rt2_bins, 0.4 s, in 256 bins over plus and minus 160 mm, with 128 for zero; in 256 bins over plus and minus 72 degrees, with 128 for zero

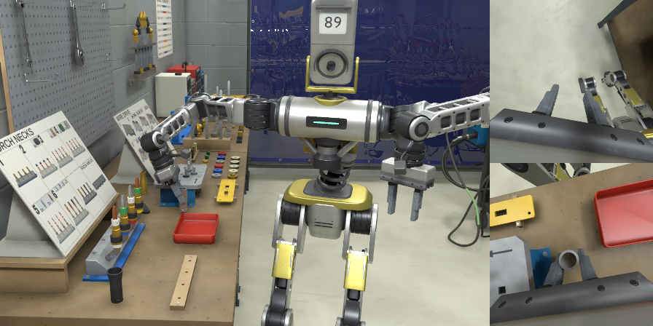R 145 -448 56, -12 41 -91, 96 29 0, 26. L 375 223 183, 0 0 -100, -46 -89 0, 47. Base. Camera 1493 156 618, -92 -27 -29, -28 96 1

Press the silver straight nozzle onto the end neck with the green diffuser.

0 138 125 165 128 128 123 255 128 128 128 128 128 128 145 128 128 128
